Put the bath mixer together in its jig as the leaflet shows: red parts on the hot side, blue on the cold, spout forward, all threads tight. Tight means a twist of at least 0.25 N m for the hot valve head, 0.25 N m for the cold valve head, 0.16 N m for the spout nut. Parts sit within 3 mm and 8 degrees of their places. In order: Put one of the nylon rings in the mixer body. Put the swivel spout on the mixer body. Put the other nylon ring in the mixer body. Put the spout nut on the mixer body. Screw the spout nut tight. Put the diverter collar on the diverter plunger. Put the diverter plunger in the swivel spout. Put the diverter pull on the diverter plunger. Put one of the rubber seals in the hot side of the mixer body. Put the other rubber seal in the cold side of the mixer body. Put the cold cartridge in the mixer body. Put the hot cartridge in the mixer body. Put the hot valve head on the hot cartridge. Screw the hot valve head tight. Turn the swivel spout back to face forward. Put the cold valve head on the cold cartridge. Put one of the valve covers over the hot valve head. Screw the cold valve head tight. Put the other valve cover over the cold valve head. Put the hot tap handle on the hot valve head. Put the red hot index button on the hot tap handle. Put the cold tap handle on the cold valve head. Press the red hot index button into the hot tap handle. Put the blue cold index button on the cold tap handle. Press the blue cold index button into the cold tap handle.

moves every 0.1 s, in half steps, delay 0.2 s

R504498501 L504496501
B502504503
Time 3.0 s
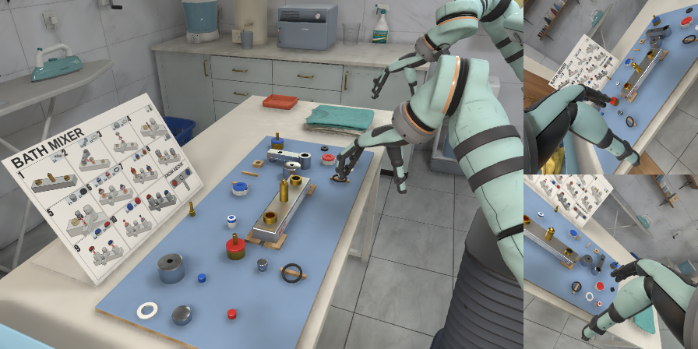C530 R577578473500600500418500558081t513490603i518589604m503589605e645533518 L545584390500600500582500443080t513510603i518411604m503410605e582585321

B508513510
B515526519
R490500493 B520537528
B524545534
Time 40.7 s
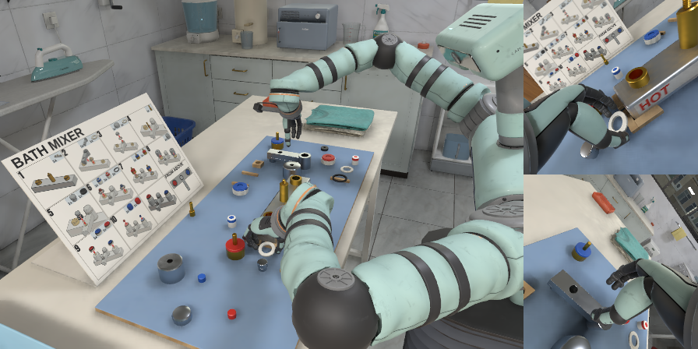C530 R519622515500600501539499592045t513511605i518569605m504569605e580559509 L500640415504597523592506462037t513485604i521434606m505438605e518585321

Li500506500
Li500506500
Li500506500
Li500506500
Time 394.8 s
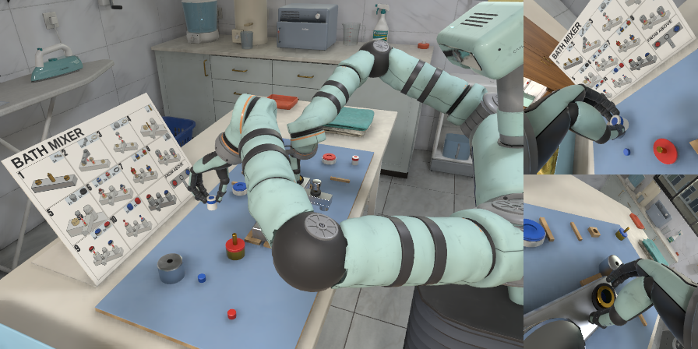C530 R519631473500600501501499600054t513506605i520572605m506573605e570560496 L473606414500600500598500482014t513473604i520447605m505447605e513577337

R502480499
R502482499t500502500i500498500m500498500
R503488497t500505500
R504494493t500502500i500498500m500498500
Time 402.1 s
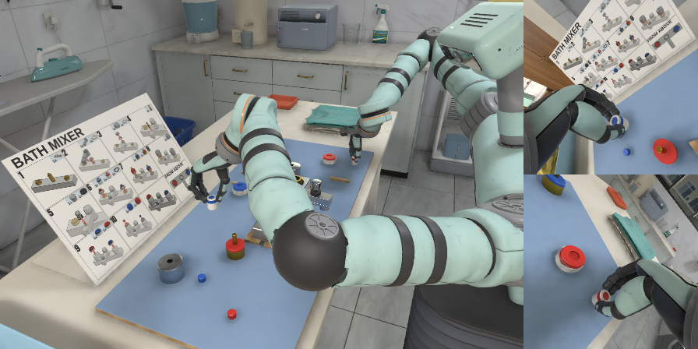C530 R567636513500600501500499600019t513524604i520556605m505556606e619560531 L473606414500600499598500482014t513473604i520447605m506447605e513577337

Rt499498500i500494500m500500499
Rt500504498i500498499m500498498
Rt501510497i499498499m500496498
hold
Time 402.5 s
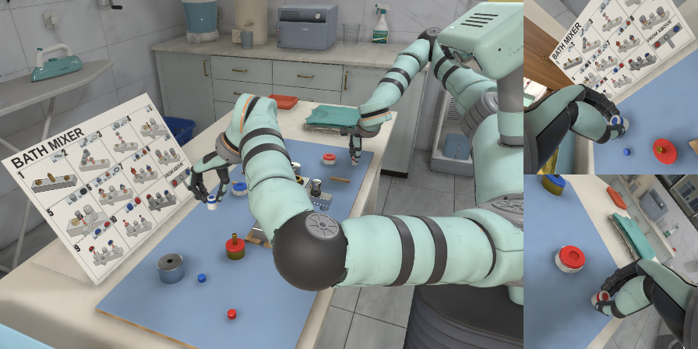C530 R567636513500600501500499600016t513523605i520551606m505553605e619560531 L473606414500600499598500482014t513473604i520447605m506447605e513577337

Ri499497499
hold
Rm500495498
R502494499
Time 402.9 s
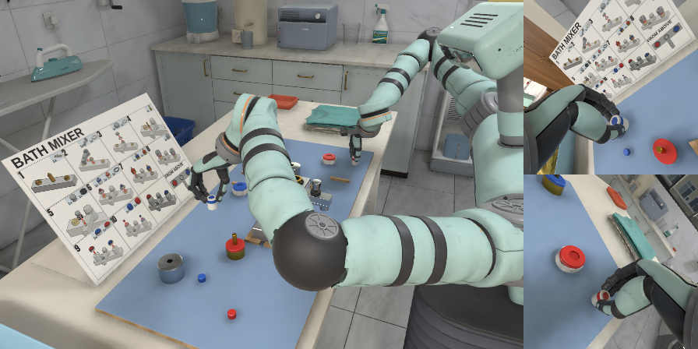C530 R567636513500600501500499600014t513525604i520552606m505552605e619560531 L473606414500600499598500482014t513473604i520447605m506447605e513577337

R502482501
R501470502t501509498 L507498504
R500464508 L525498528500502500500
R498462514i500496499 L544498555499504502500
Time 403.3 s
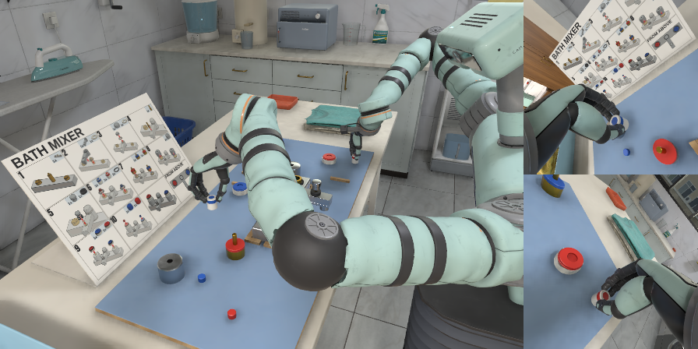C530 R567633514500600500500500600014t513525604i520552605m506552605e620559531 L473606414500600500598500482014t513473604i520447605m506447605e513577338

R495466524500496500500 L555496568499504502500
R495470532500490500500i499495498 L558496571500504500500
R491472537500488500500t500510497 L558496571
R490472541500488500500 L557498569500504500500
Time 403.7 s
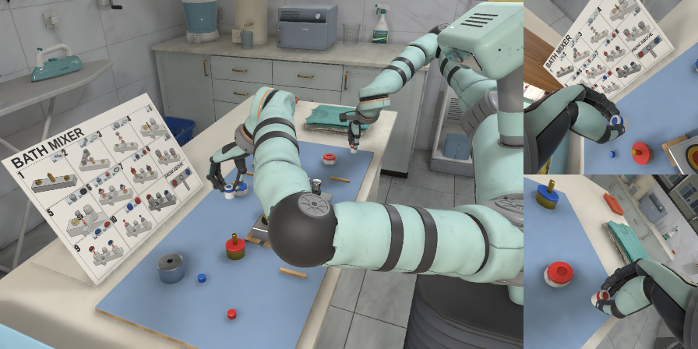C530 R566627518500600500498500600014t513526604i520552606m506552605e625558531 L482606426499600499598500480014t513473604i520447605m506447605e512575346

R491470543502490501500 L555498568502506501500
R491470543502490501500 L555498568
R492470541500488500500 L557498569501504498500
R493472540500488500500m499494498 L559498569501504498500
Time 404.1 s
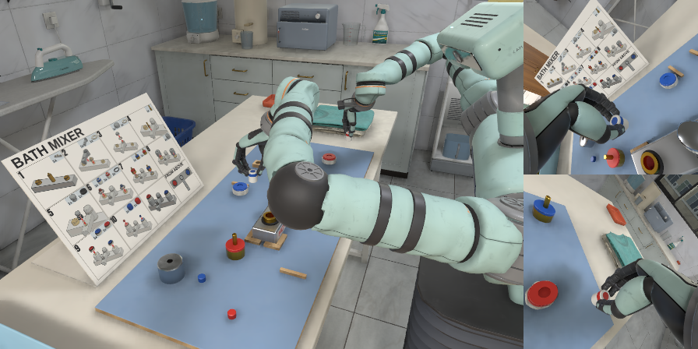C530 R563621527500600500489500599014t513526604i520552605m506552605e632559532 L494606442499600499597501477014t513473604i520447605m506447605e512572360

R497480524 L557500567502504501500
Rt501510497 L552506563502504501500
Rt501511497 L548514556
R499496496502500501500 L545522551
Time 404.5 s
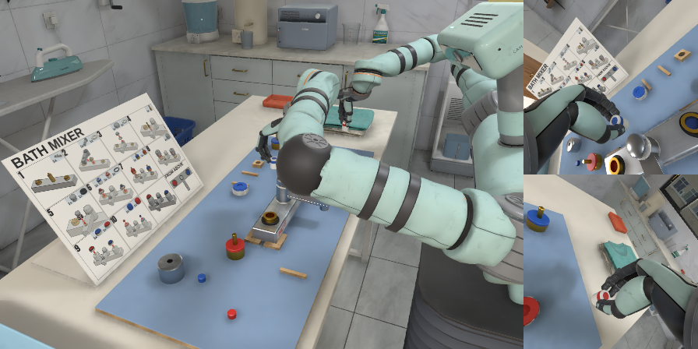C530 R562617535501600500483500599013t513526604i520552605m505552605e637561532 L507607458500600499597500475014t513473604i520447605m506447605e515569376

L541530543
L535534535
L526536526
L518534516e506532523
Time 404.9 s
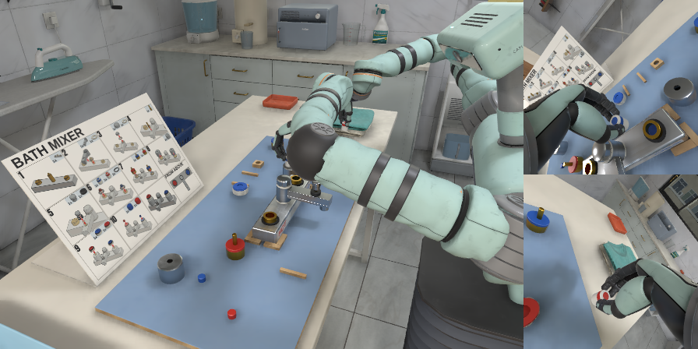C530 R562617534500600500483500599013t513526604i520552605m505552605e637560532 L516614470500600499597500474013t513473604i520447605m506447605e520570389

L512532508
L508528502
L504516499
hold
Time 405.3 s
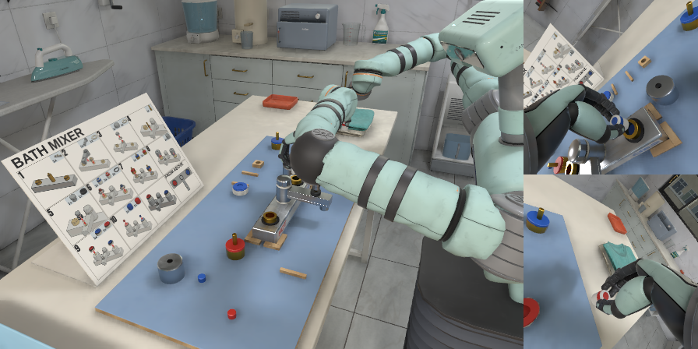C530 R562617534500600500483500599013t513526604i520552605m505552605e637560532 L520622474500600500597500474013t513473604i520447605m506447605e522575394

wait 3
L501496496
R501496496 L500496494
hold
hold
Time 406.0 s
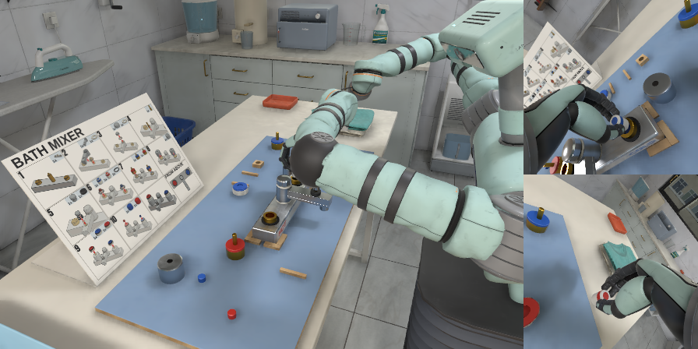C530 R562617534500600500483500599013t513526604i520552605m505552605e637560532 L520623474500600500597500474013t513473604i520447605m506447605e522577394

hold
L504498495
hold
L502500494
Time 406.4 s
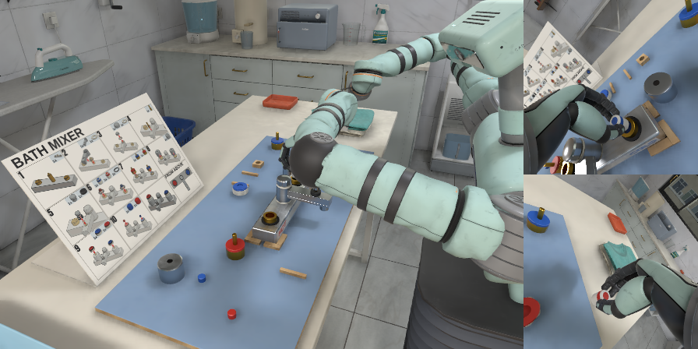C530 R562617534500600500483500599013t513526604i520552605m505552605e637560532 L520623473500600500597500474013t513473604i520447605m506447605e521577394

L504502495
L503500497
hold
hold
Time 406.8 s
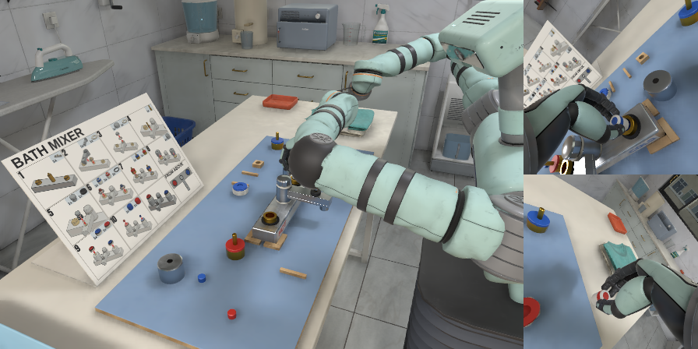C530 R562617534500600500483500599013t513526604i520552605m505552605e637560532 L520624473500600500597500474013t513473604i520447605m506447605e521577394

Lt500491497i500504499m499505499
L501496498
hold
hold
L502500499
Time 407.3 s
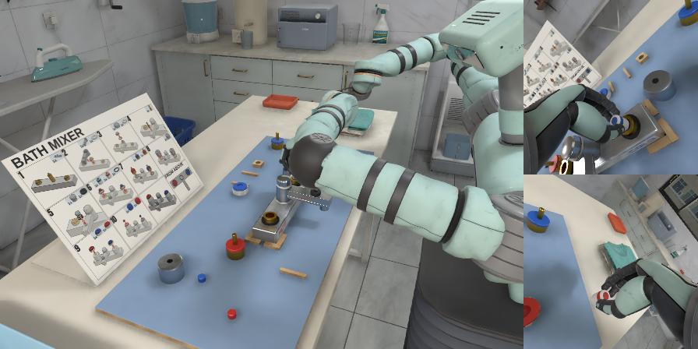C530 R562617534500600500483500599013t513526604i520552605m505552605e637560532 L520624473500600500597500474013t513473604i520447605m505447605e521577394

L502502499
L501502496
L501502496
hold
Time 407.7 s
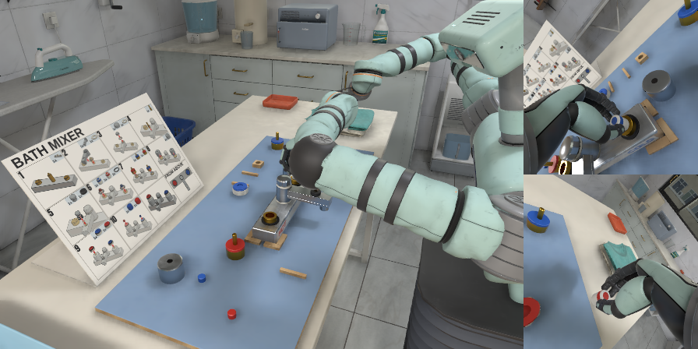C530 R562617534500600500483500599013t513526604i520552605m505552605e637560532 L520625473500600500597500474013t513473604i520447605m505447605e521578394

hold
Rt500510497m500494497
hold
hold
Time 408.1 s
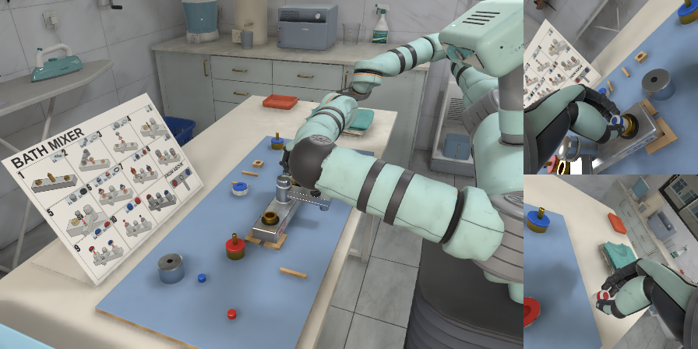C530 R562617534500600500483500599013t513526604i520552605m505552605e637560532 L520625473500600500597500474013t513473604i520447605m505447605e521578394

L501500498
L501504498
L501504498
L501504498
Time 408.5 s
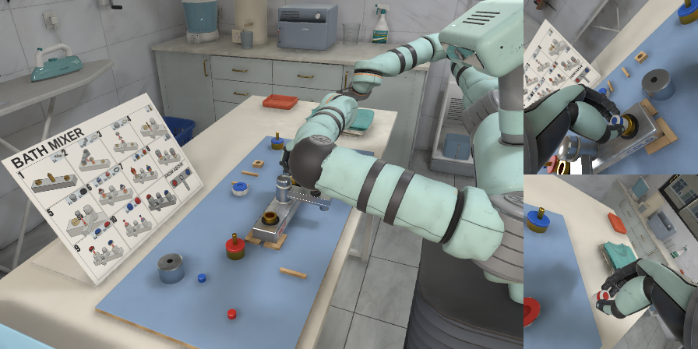C530 R562617534500600500483500599013t513526604i520552605m505551605e637560532 L520626473500600500597500474013t513473604i520447605m505447605e521578394

L501504496
L501504496
hold
hold
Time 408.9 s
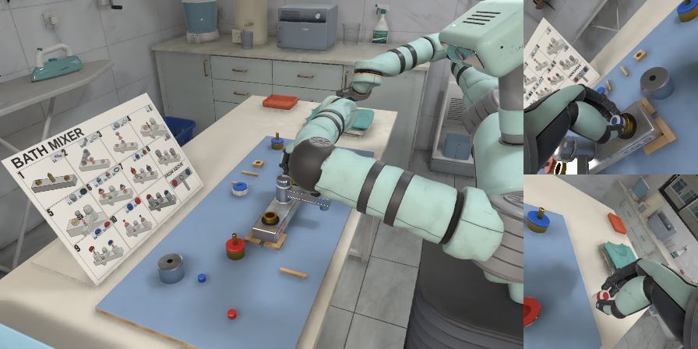C530 R562617534500600500483500599013t513526604i520552605m505551605e637560532 L520627473500600500597500474013t513473604i520447605m505447605e521579394

hold
L502498499
L502500499
Lt500491498i499504499m501506498
hold
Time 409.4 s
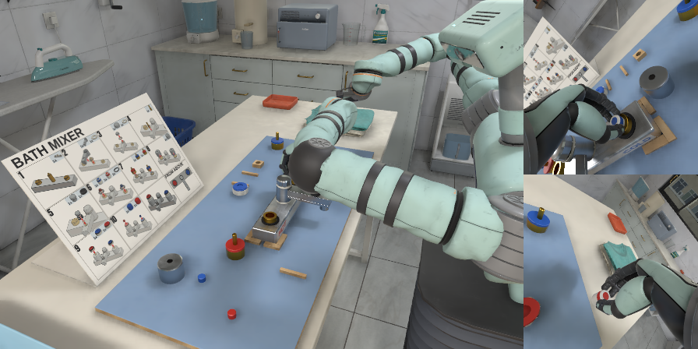C530 R562617534500600500483500599013t513526604i520552605m505551605e637560532 L520628473500600500597500474013t513473604i520447605m505447605e521580394

hold
L501502496
L501504496
hold
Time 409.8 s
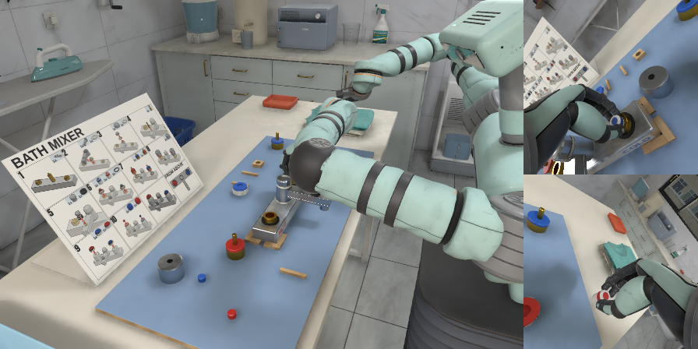C530 R562617534500600500483500599013t513526604i520552605m505551605e637560532 L520628473500600500597500474013t513474604i520448605m506447605e521580394

hold
L501500496
L501498496
L501496496
L501492496
hold
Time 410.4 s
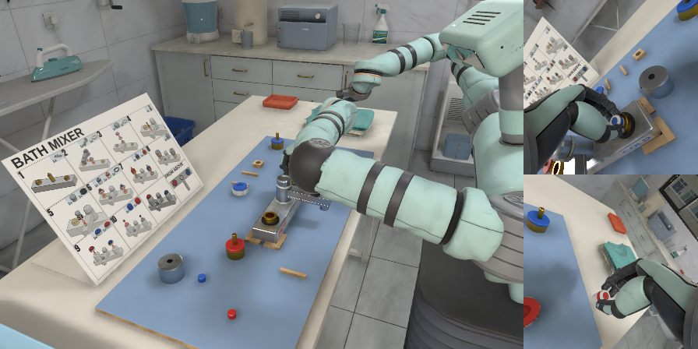C530 R562617534500600500483500599013t513526604i520552605m505551605e637560532 L520628473500600500597500474013t513474604i520448605m506447605e521580394

hold
hold
L502490499t501485495i499506498m499508496
L502484499t502482493i498508497m499510495
L501482498t502481493i498509497m499511495
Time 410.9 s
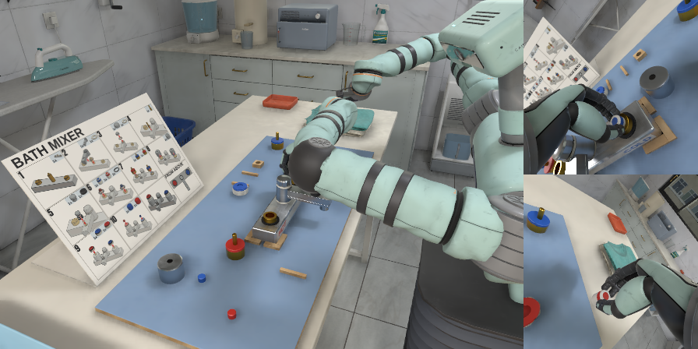C530 R562617534500600500483500599013t513526604i520552605m505551605e637560532 L520628473500600500597500474013t513473604i520448605m506447606e521579394

L501482496
hold
hold
hold
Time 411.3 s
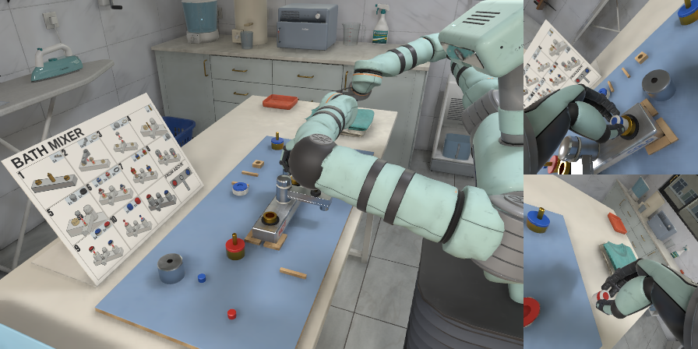C530 R562617534500600500483500599013t513526604i520552605m505551605e637560532 L520625473500600500597500474012t513473604i520448605m505447605e521577394

L501496498
hold
L502496499
hold
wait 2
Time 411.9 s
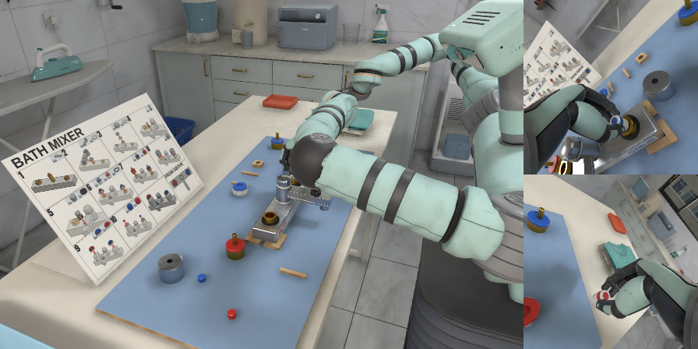C530 R562617534500600500483500599013t513526604i520552605m505551605e637560532 L520624473500600500597500474012t513473604i520448605m505447605e521577394

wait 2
Rt499510497m501495498 L501498496
L501500496
L501502496
L501502496
hold
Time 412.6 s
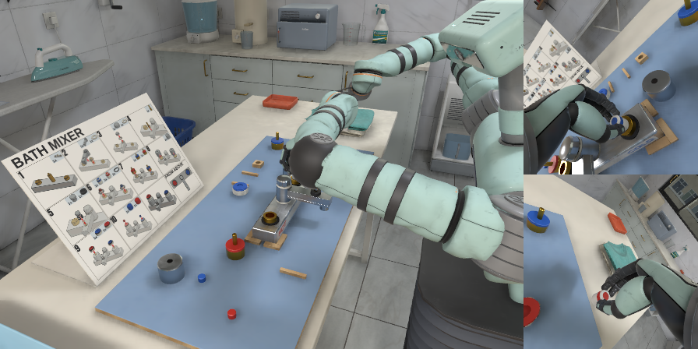C530 R562617534500600500483500599014t512526604i520552605m506552605e637560532 L520625473500600500597500474012t513473604i520448605m505447605e521577394

L502498499
hold
hold
L501498496
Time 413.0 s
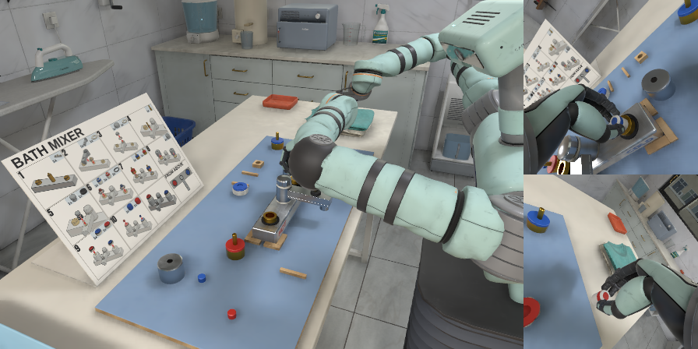C530 R562617534500600500483500599014t512526604i520552605m506552605e637560532 L520625473500600500597500474012t513473604i520448605m505447605e521578394

L501502496
L501504498
Rt501511497 L501506498
L501506496
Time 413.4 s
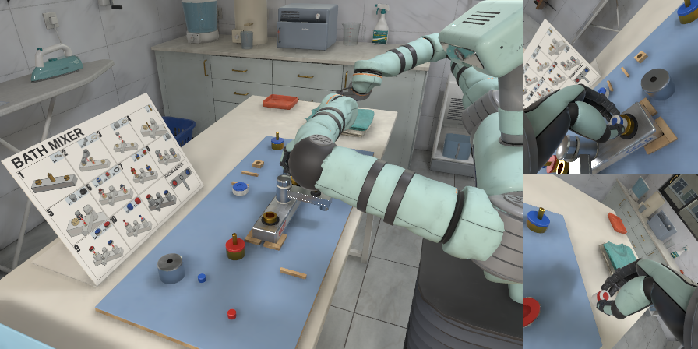C530 R562617534500600500483500599014t512526604i520552605m506552605e637560532 L520626473500600500597500474012t513473604i520448605m505447605e521578394

hold
hold
hold
L501500498
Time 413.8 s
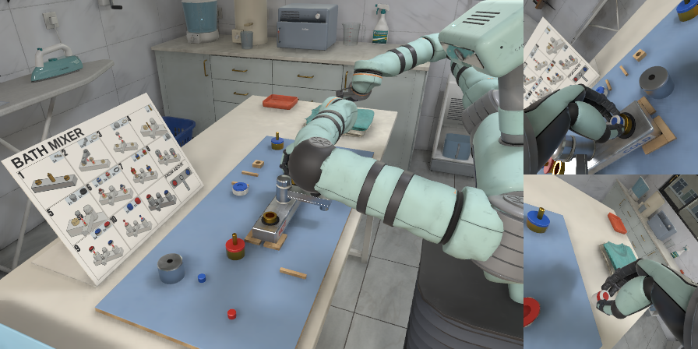C530 R562617534500600500483500599014t512526604i520552605m506552605e637560532 L520628473500600500597500474012t513473604i520448605m505447605e521579394

L501502498
L503504497
L503506497
Rt502511497
Lt500481493
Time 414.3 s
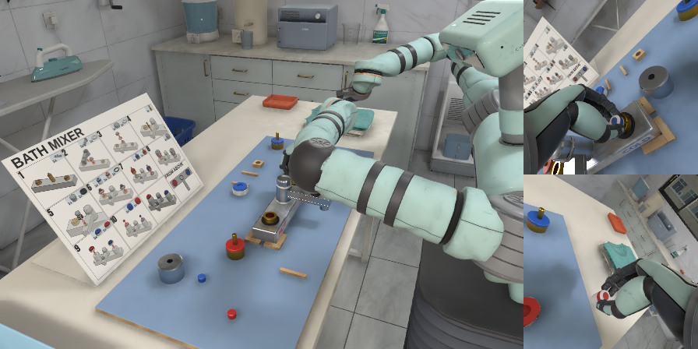C530 R562617534500600500483500599014t512526604i520552605m506552605e637560532 L520628473500600500597500474012t513473604i520448605m505447605e521580394

hold
hold
L501506498
L501510498
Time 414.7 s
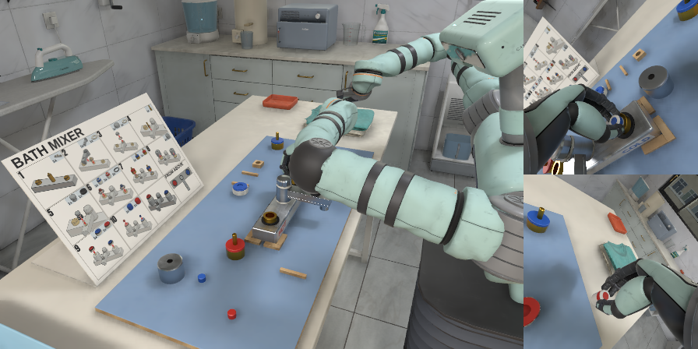C530 R562617534500600500483500599014t513525604i520552605m506552605e637560532 L520628473500600500597500474012t513473604i520448605m505447605e521580394

hold
hold
hold
L501506498
L501504496
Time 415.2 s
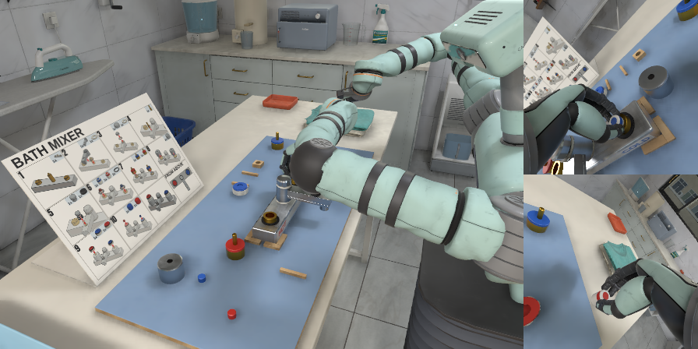C530 R562617534500600500483500599014t513525604i520552605m506552605e637560532 L520628473500600500597500474012t513473604i519448605m505447605e521580394

L501500496
L501496496
L501494496
L501492496
hold
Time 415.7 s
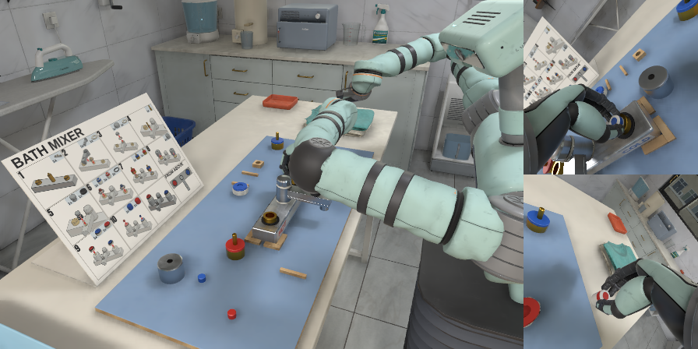C530 R561617534500600500483500599014t513525604i520552605m506552605e637560532 L520628473500600500597500474012t512473604i519448605m505447605e521579394

hold
hold
hold
L501500496t501486495i499506498m500508496
Lt500495499i500502500m500503499
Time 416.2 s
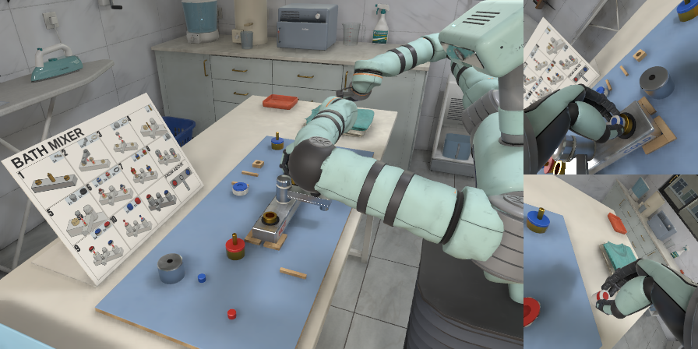C530 R562617534500600500483500599014t513525604i520552605m506552605e637560532 L520627473500600500597500474012t512473604i519448605m505447605e521579394

Lt500501500i500499500m500499500
Lt500501500i500499500m500499500
Lt500501500i500498500m500498500
Lt500502500i500498500m500498500
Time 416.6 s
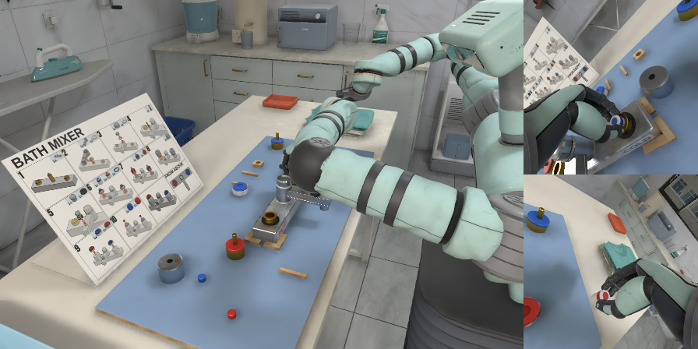C530 R562617534500600500483500599014t513525604i520552605m506552605e637560532 L520628473500600500597500474014t512474604i520447605m505446605e521579394

L501496498t500504500i500496500m500496500
Lm500497500
Lt500503500i500498500
Li500499500
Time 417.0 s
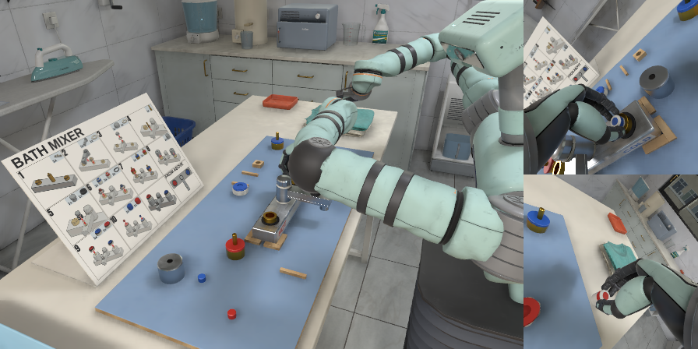C530 R562617534500600500483500599014t513525604i520552605m506552605e637560532 L520628473500600500597500474021t512477604i520444605m505443605e521579394

hold
Li500499500m501500500
Rt502511497m499493497
hold
hold
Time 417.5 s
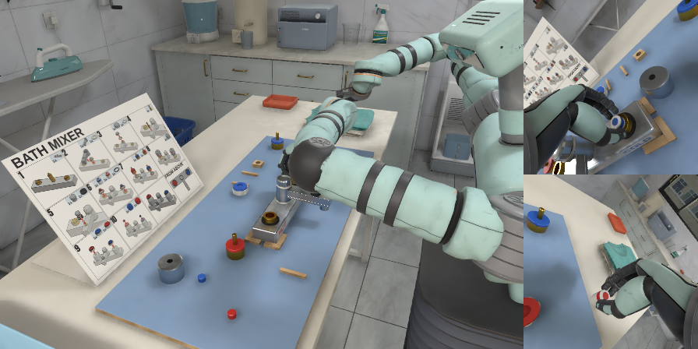C530 R562617534500600500483500599014t513525604i520552605m506552605e637560532 L520628473500600500597500474025t512479604i520442605m505442605e521579394

hold
L501494498t501497500i500502500m500503500
Lt501495500i500504500m500505500
Li500504500m500505500
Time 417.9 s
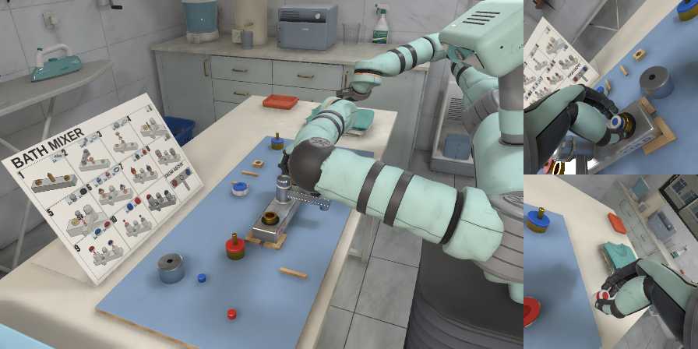C530 R562617534500600500483500599013t515525604i520552605m505551605e637560532 L520628473500600500597500474025t512479604i520442605m506442605e521579394

Lt500496500i500504500m500505500
Rt499511497m500495498 Lt500501500i500504500m500501500
Li500504500
Li500505500
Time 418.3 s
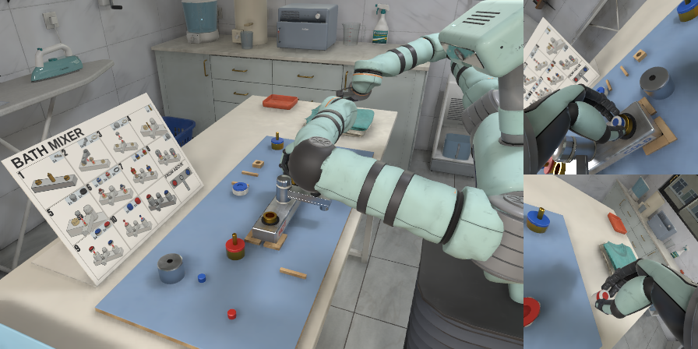C530 R562617534500600500483500599013t515525604i520552605m505551605e637560532 L520627473500600500597500474016t513475605i520446605m506446606e521579394

Lt500499500i500501500m500501500
L503496497t501492498i499503499m500504498
Lt501487497i499504498m499506498
L501496496t501490497
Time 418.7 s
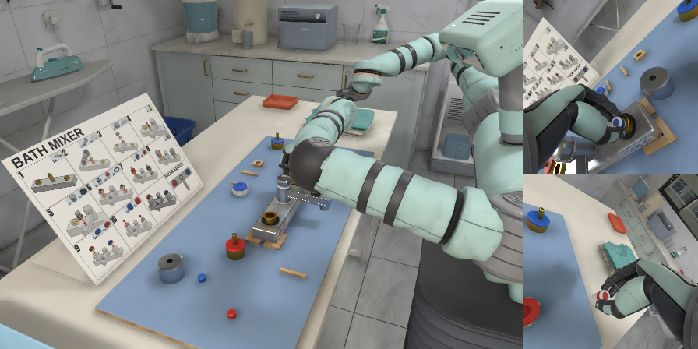C530 R562617534500600500483500599013t514525604i520552605m505551605e637560532 L520627473500600500597500474016t513477605i520449606m506447606e521579394

Lt501489497i499506498m500506498
Lt501487496m500507497
hold
Li499506498
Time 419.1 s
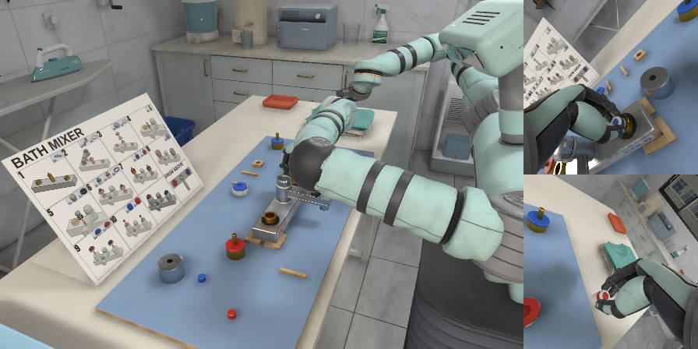C530 R562617534500600500483500599013t514525604i520552605m505551605e637560532 L520627473500600500597500474013t513474604i520449605m505448605e521579394

hold
hold
L501500498
L501504498
L501504498
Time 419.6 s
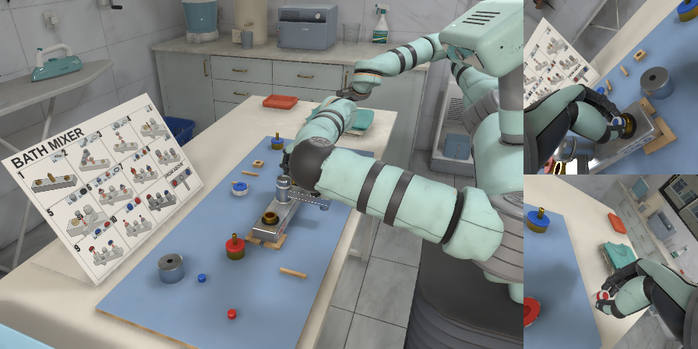C530 R562617534500600500483500599013t514525604i520552605m505551605e637560532 L520627473500600500597500474013t513474604i520450605m505448605e521579394

L502506499t500486495i499507497m500507497
L501510498t500484494i498508497m500508496
L501512498t501482494i498508497m500509496
hold
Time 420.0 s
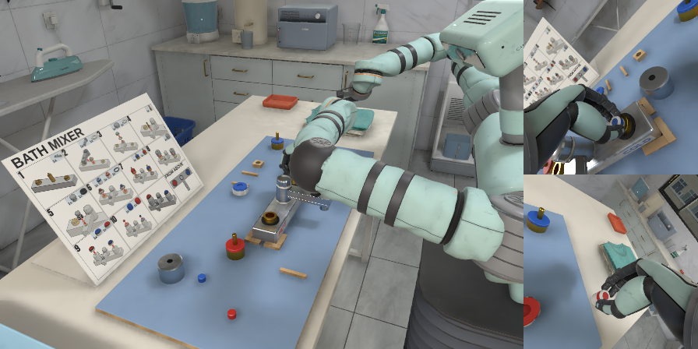C530 R562617534500600500483500599013t514525604i520552605m505551605e637560532 L520628473500600500597500474012t513474604i520450605m505448605e521579394

hold
Lm499509497
hold
L501508498
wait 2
L501506498
L501502496
L501498496
L501496496
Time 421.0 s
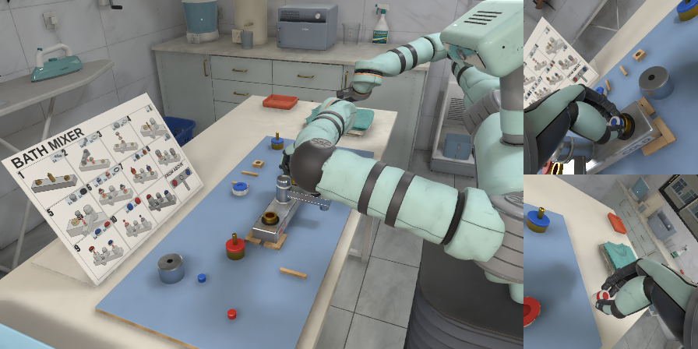C530 R562617534500600500483500599013t514525604i520552605m505551605e637560532 L520628474500600500597500474012t513474604i519450604m505448604e521580394

L504496495
L504494495
Rt499511497i500496499 Lt500485495i499507498m500508497
hold
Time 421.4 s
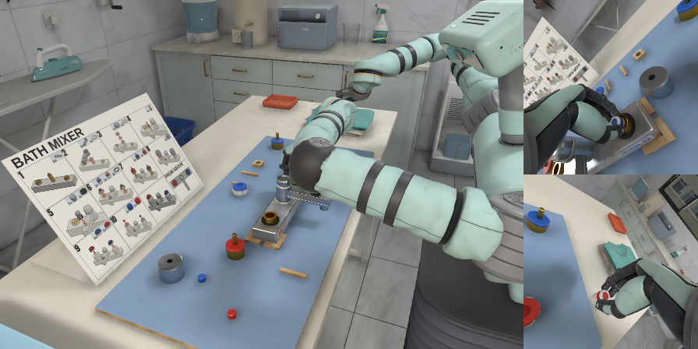C530 R561617534500600500483500599013t514525604i520552605m505551605e637560532 L520628473500600500597500474012t513474604i520450605m505448605e521579394

hold
L501492498t500488496i499506498m500507497
L501490498
hold
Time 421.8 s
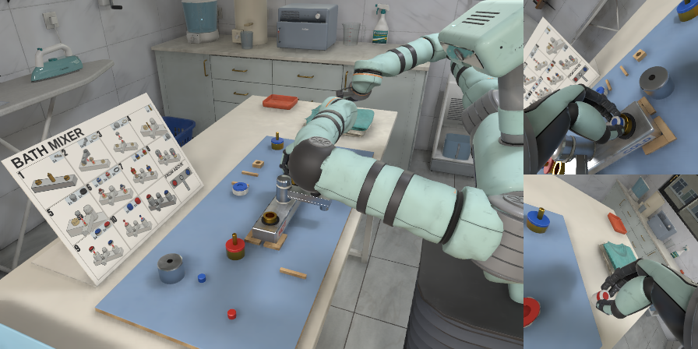C530 R562617534500600500483500599013t513526604i521552605m505551605e637560532 L520628473500600500597500474012t512474604i520450605m505447605e521579394

hold
hold
L501500496
L503504497t500491498i499504499m500505498
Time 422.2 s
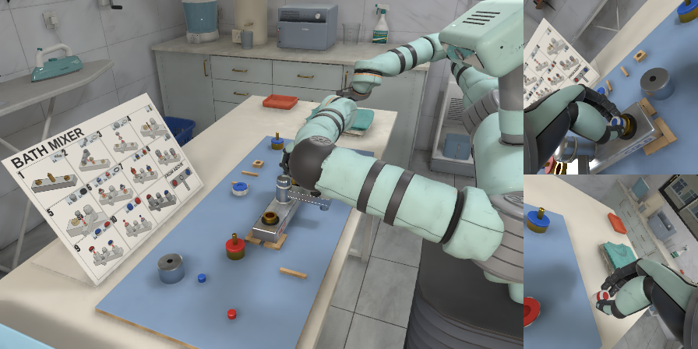C530 R562617534500600500483500599013t513526604i521552605m505551605e637560532 L520627473500600500597500474013t512474604i520450605m505447605e521579394

Lt500497499i500501499m500502499
Lt500501500i500499500m500499500
Lt500501500i500499500m500499500
Lt500502500i500498500m500498500
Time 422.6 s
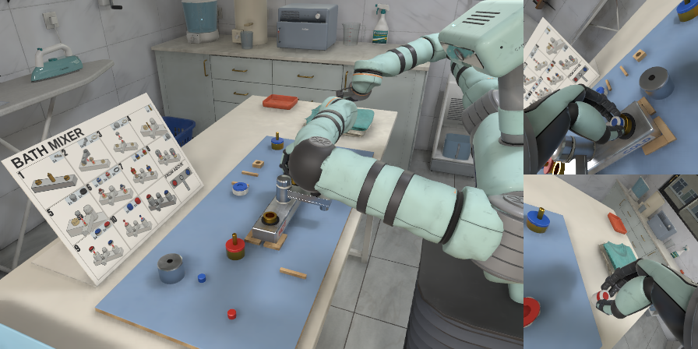C530 R562617534500600500483500599013t513526604i521552605m505551605e637560532 L520628473500600500597500474014t512475604i520449605m505447605e521579394

Lt500502500i500498500m500498500
Lt500505500i500493500m500494500
Lt501506500i500492500m500494500
hold
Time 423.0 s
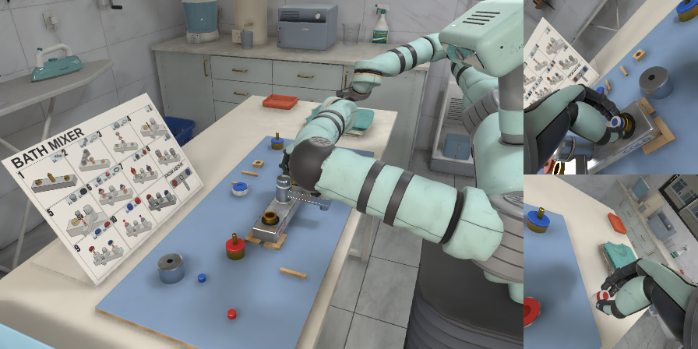C530 R562617534500600500483500599013t513526604i521552605m505551605e637560532 L520628473500600500597500474019t512477604i520446605m505444605e521579394

hold
hold
Li500499500
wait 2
Rt501511497i499496499
hold
